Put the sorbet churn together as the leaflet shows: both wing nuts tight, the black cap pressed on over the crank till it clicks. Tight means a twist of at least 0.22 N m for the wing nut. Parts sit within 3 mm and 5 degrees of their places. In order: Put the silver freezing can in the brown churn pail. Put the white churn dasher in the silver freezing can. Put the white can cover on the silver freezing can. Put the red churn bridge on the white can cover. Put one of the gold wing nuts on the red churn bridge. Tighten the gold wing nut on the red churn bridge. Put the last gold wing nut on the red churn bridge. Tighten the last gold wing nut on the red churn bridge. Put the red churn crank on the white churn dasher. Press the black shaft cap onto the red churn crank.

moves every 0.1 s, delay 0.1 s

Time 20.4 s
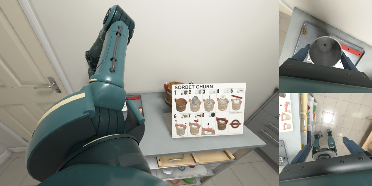C534 R581541239502600500545499411110e605521176 L434588400494598521596500527095e486502342 E562535

L536472501500506500500e524485484
L546470501500507500500e529484480
L551471501501508500500e531486478
L553472500500509500500e531488478
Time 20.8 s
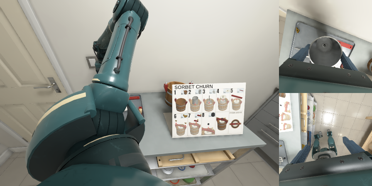C534 R581541239502600500545499411110e605521176 L453575401496597522598500517095e498496334 E562535

L554472500500509500500e530491478
L554473501500509500500e528493478
L556473501500510500500e525495479
L556474501500510500500e523497480
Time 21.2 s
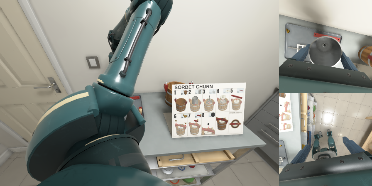C534 R581541239502600500545499411110e605521176 L477564401499598522600501503095e511493324 E562535

L556476501500509500500e520499482
L556477501500510500500
L555479500500510500500
L556481501501510499500
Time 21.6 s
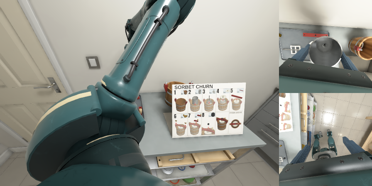C534 R581541239502600500545499411110e605521176 L502554401502598521599501488095e520493317 E562535

L556483502501510499500e511504493
L556485502500510500500e509505497
L555487502500510500500e509507500
L557489501500510499500e510510502
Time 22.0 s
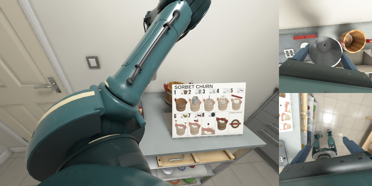C534 R581541239502600500545499411110e605521176 L527548401505598521596501473095e525496315 E562535

L559492500500509499500e510513504
L560496499501509500500e510515507
L559502499501510500500e509518510
L557512499500510499500e509522513
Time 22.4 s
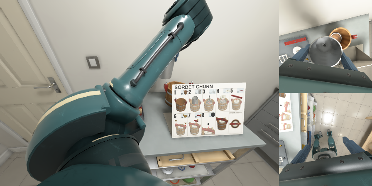C534 R581541239502600500545499411110e605521176 L553546401508598520591501459095e529503319 E562535

L552522499500509499500e510526514
L544534500500508500500e510528512
L535543501500508500500e510528510
L522547502500507499500e510523505
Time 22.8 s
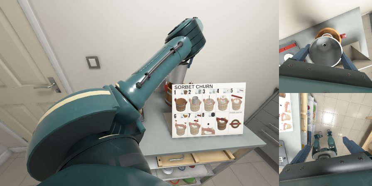C534 R581541239502600500545499411110e605521176 L571558400510598519586501449095e532512323 E562535

L511549502500506499500e510519500
L504544501500504500500e509517499
L500539501e506514499
L499530501
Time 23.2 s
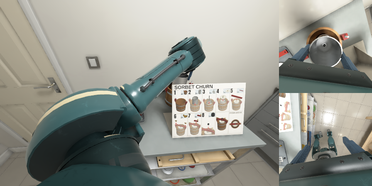C534 R581541239502600500545499411110e605521176 L576581401512598518582500443095e537523324 E562535

L499523500
L499511500
hold
hold
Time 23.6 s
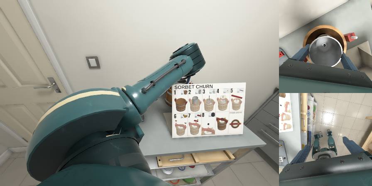C534 R581541239502600500545499411110e605521176 L576587401512598518582500443095e539526324 E562535

hold
L500499500
L500505500
L500515499501501500500
L501520499
L501518500
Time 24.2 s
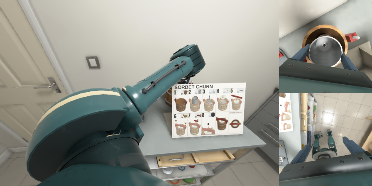C534 R581541239502600500545499411110e605521176 L576592401512598519581501442095e540528324 E562535

L500515500
L501512499
L501509499
L500508499
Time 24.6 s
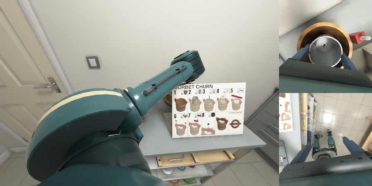C534 R581541239502600500545499411110e605521176 L576598401512597519581501442095e540531324 E562535

L500506500
L500502500
L500499500500500499500
hold
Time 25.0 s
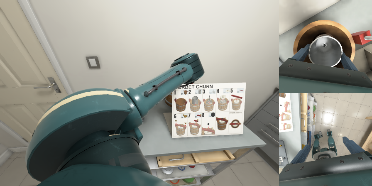C534 R581541239502600500545499411110e605521176 L576601401512598518581501442095e541532324 E562535

hold
L500498499e499496501
L499499499e499495500
L499499499
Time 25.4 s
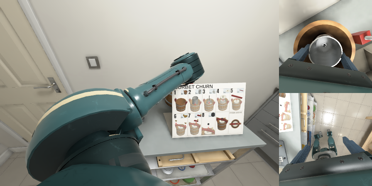C534 R581541239502600500545499411110e605521176 L576601401513598518581500442095e540532324 E562535

L500500499500500500514
hold
hold
hold
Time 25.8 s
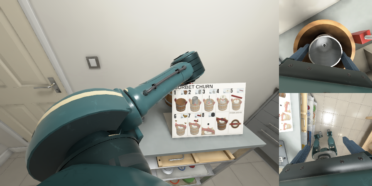C534 R581541239502600500545499411110e605521176 L576601401513597519581500442109e540531324 E562535

L500499500
L500490499
L499479499
L495473498
